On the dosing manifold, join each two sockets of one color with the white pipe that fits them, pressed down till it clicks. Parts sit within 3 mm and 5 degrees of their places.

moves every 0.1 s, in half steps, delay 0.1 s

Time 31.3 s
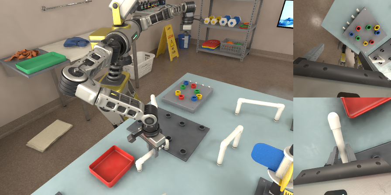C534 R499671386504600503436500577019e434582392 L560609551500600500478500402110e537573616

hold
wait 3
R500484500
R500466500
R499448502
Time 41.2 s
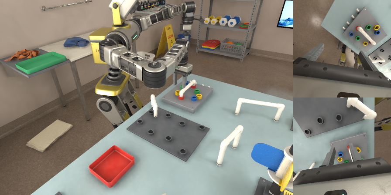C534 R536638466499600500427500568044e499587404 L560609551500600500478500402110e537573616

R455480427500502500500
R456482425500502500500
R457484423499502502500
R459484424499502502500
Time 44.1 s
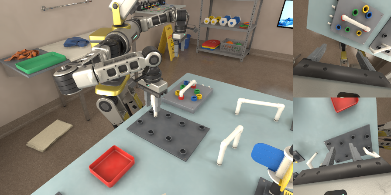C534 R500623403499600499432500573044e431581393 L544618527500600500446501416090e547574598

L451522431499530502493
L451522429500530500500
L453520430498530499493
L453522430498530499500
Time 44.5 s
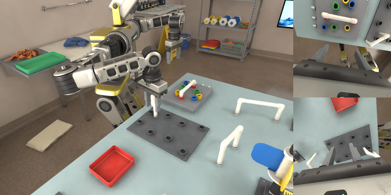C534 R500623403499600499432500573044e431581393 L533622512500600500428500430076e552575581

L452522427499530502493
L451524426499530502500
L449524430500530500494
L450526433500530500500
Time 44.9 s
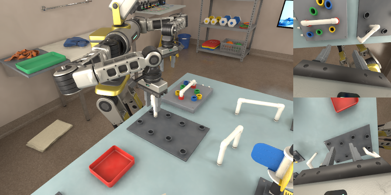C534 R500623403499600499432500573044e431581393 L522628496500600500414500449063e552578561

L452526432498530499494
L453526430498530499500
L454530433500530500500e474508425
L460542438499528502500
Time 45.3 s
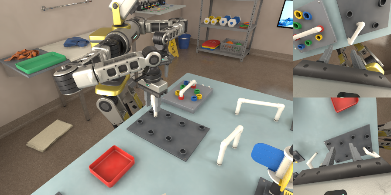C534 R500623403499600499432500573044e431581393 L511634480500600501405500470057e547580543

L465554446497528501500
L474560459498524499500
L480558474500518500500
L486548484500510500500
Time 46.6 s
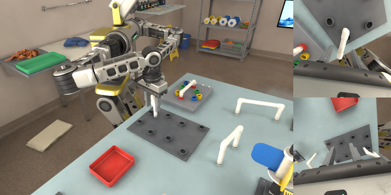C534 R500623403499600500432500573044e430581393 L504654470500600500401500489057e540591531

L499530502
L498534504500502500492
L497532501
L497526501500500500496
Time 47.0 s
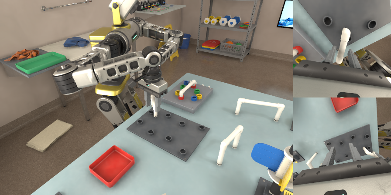C534 R500623403499600500432500573044e430581393 L503661470500600500400500490038e540594532

L500520500
L502514501
L502508501
L500502500
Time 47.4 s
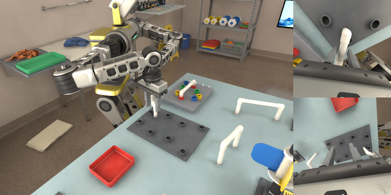C534 R500623403499600500432500573044e430581393 L503664470500600500400500490034e539596532

hold
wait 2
L501498498500500500492
L501498498500500500466
hold
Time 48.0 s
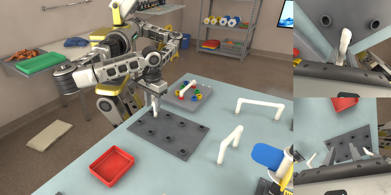C534 R500623403499600500432500573044e430581393 L503664470500600499401500490019e539596532

hold
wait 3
L500484500
L498466499e504476500
L500448500
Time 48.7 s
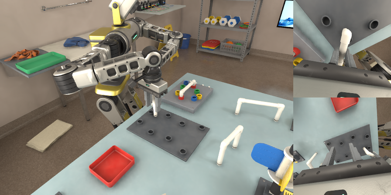C534 R500623403499600500432500573044e430581393 L503660470500600499401500490019e540594531

L500434500
L508422506500492500500
L518418514500484500500
L536434526500478500500
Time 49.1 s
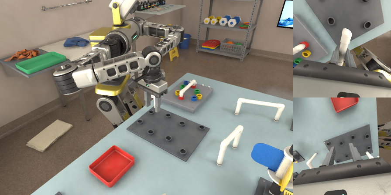C534 R500623403499600500432500573044e430581393 L504646471500600499401500486019e541588533

L553456537502474501500
L566480546501472503500
L573496550500472500500
L575500551500472500500e527496573
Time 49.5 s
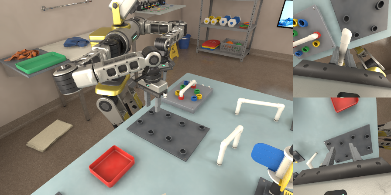C534 R500623403499600500432500573044e430581393 L519638481499600499407499464019e548583548

L576500554500472500500e521494572
L576500554500472500500e516496572
L574500553502472501500e513500570
L574500553502472501500e507498565
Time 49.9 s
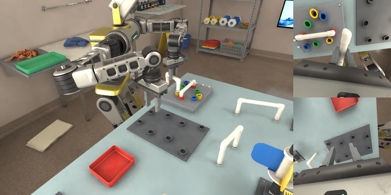C534 R500623403499600500432500573044e430581393 L536638493499600499417499444019e552583564

L573500554500472500500
L573500554501472498500
L571502553500472500500
L572510552500476500500
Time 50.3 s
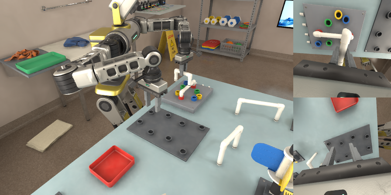C534 R500623403499600500432500573044e430581393 L552638505499600499431498428019e552583578

L570524548500482500500
L548542532
L522554514501498498500
L507550504
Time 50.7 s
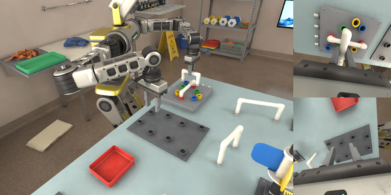C534 R500623403499600500432500573044e430581393 L563647512499600499437499422019e551587584

L500538500
L499520502
hold
hold
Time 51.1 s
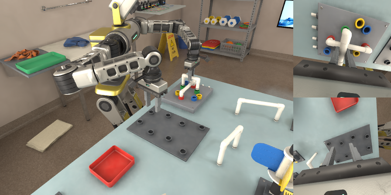C534 R500623403499600500432500573044e430581393 L563652513500600499437499422019e551590584

hold
L499500497
L498504495
L499508497e502494492
L500508500e501498494
L500506500e500504496
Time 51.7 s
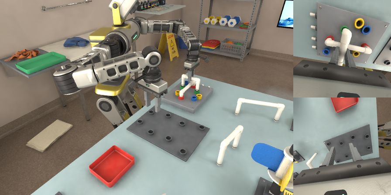C534 R500623403499600500432500573044e430581393 L563653512500600499437499422019e551590583

L500508500
L500508500
L500506500
L498508499
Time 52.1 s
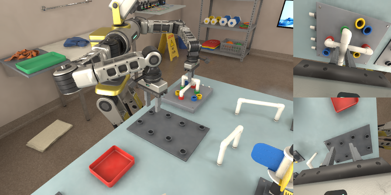C534 R500623403499600500432500573044e430581393 L562655512500600499437499422019e551591583

L498510499
L499510497
L499508497
L498508499
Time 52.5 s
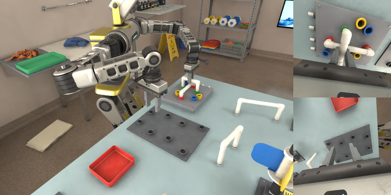C534 R500623403499600499432500573044e430581393 L562657512500600499437500422019e551592583

L498508499
L499508497
L499508497
L499508497
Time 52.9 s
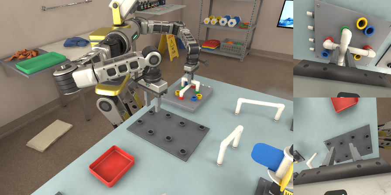C534 R500623403499600499432500573044e430581393 L562658512500600499437500422019e551592583

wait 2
L499502497
L498500499
L500496500
L500492500
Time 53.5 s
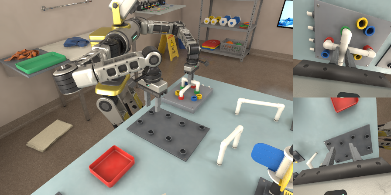C534 R500623403499600500432500573044e430581393 L563658512500600499437499422019e551593583

hold
hold
L500498500
hold
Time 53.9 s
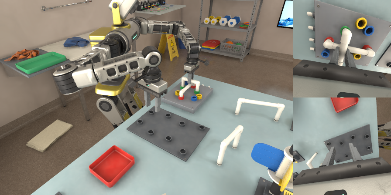C534 R500623403499600500432500573044e430581393 L563657512500600499437499422019e551592583

hold
L500494500
L500490500
L500486500
L500484500
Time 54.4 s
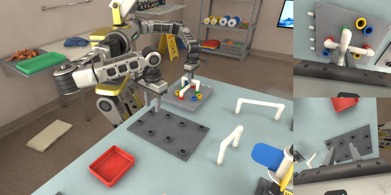C534 R500623403499600500432500573044e430581393 L563655512500600499437499422019e551591583

L500484500
L500488500
L502494501
hold
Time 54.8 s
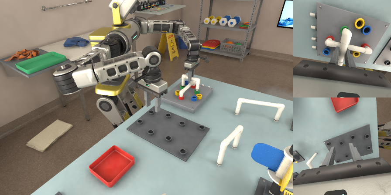C534 R500623403499600500432500573044e430581393 L563653512500600499437499422019e551590584

L500498500
hold
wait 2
L500502500
L500506500
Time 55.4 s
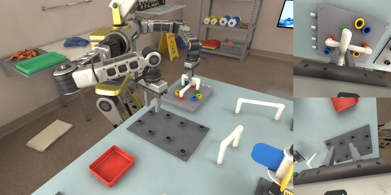C534 R500623403499600500432500573044e430581393 L563653512500600499437499422019e551590584

L500510500
L500510500
L500510500
L500510500
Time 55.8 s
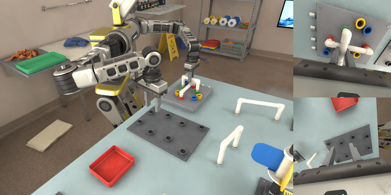C534 R500623403499600500432500573044e430581393 L563655512500600499437499422019e551591583

L498510499
L498510499
L500510500
L500510500
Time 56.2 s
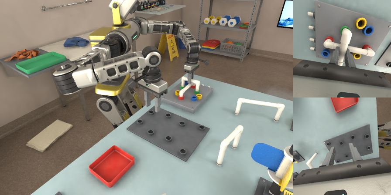C534 R500623403499600500432500573044e430581393 L562657512500600499437499422019e551593583

L500510500
L500510500
L500510500
L500514500
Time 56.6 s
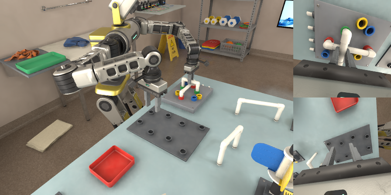C534 R500623403500600499432500573044e430581393 L563658512500600499437499422019e551593583

L500518500
L500520500
L500522500
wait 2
L500518500
L500512500
L498508499e501498498
L498504499e502494496
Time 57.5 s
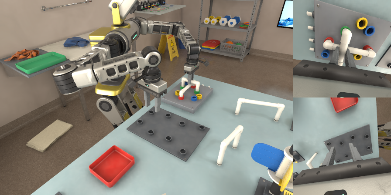C534 R500623403499600499432500573044e430581393 L563658512500600499437499422019e551593583

hold
hold
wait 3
L498502499
L500500500
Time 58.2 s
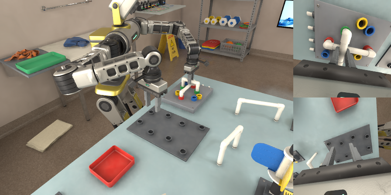C534 R500623403499600500432500573044e431581393 L563658512500600499437499422019e551592583

hold
hold
L500498500502500501500
hold
hold
L498500499500500500515
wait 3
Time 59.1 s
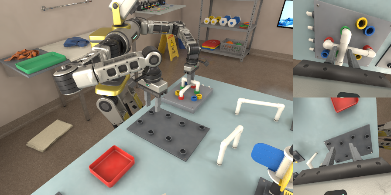C534 R500623403499600500432500573044e431581393 L562658512500600499437499422034e551592583

L502488501502498501500
L503470499502496501500
L501452498500494500500
L504440497500492500500
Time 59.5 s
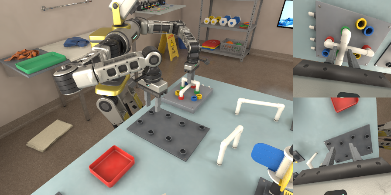C534 R500623403499600500432500573044e431581393 L563654512500600500439499421034e551590583

L519434485500490500500
L535438469502490501500
L549456454502490501500
L558476447500490500500
